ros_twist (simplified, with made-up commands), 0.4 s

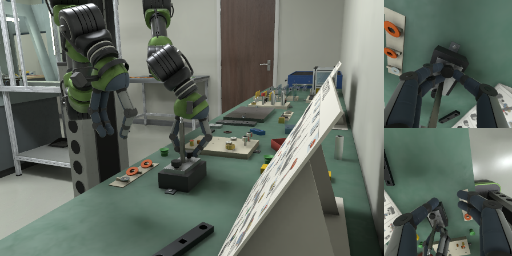R 504 -452 161, 0 0 -100, -100 -1 0, 35, tips 0 -26 145, 12 26 147, -12 26 147. L 567 -262 70, -1 -12 -99, 89 45 -6, 14, tips 0 16 144, 12 -17 146, -12 -12 145. Base. Camera 1011 -900 313, -55 81 -23, 83 56 -3

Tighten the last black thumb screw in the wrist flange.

right_twist: {linear: {x: 0.000, y: 0.000, z: 0.000}, angular: {x: 0.00, y: 0.00, z: 0.00}}
right_gripper: {position: 0.035}
right_thumb: {thumb_x: 0.000, thumb_y: 0.000, thumb_z: 0.000}
right_index: {index_x: 0.000, index_y: 0.000, index_z: 0.000}
right_middle: {middle_x: 0.000, middle_y: 0.000, middle_z: 0.000}
left_twist: {linear: {x: 0.002, y: -0.001, z: 0.000}, angular: {x: -0.01, y: 0.00, z: -1.86}}
left_gripper: {position: 0.000}
left_thumb: {thumb_x: 0.000, thumb_y: 0.019, thumb_z: 0.010}
left_index: {index_x: 0.000, index_y: -0.015, index_z: 0.007}
left_middle: {middle_x: 0.000, middle_y: -0.013, middle_z: 0.007}
cmd_vel: {linear: {x: 0.000, y: 0.000}, angular: {z: 0.000}}
